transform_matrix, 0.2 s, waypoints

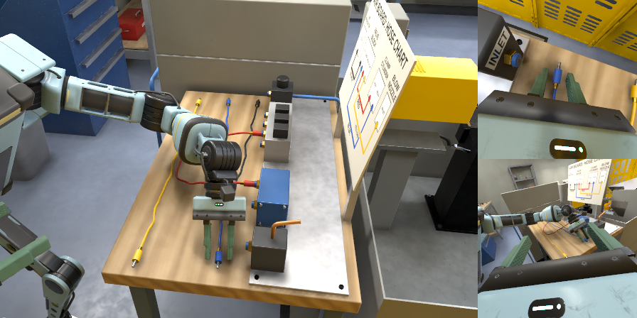R 471 -105 259, 22 97 -7, 97 -22 6, 110. L 671 139 16, 26 -61 -75, -92 -40 0, 35. Base. Camera 920 -319 700, -32 71 -63, 91 41 1
right matrix: -0.047 0.974 0.223 0.471 0.082 -0.219 0.972 -0.105 0.995 0.064 -0.070 0.259; gripper: 0.110
left matrix: 0.300 -0.917 0.261 0.671 -0.688 -0.398 -0.607 0.139 0.661 0.003 -0.751 0.016; gripper: 0.035
base: 0.000 0.000 0.000

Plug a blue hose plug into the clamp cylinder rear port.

right matrix: -0.047 0.974 0.223 0.471 0.082 -0.219 0.972 -0.106 0.996 0.064 -0.070 0.259
left matrix: 0.300 -0.917 0.262 0.671 -0.688 -0.398 -0.607 0.139 0.661 0.002 -0.751 0.016; gripper: 0.000
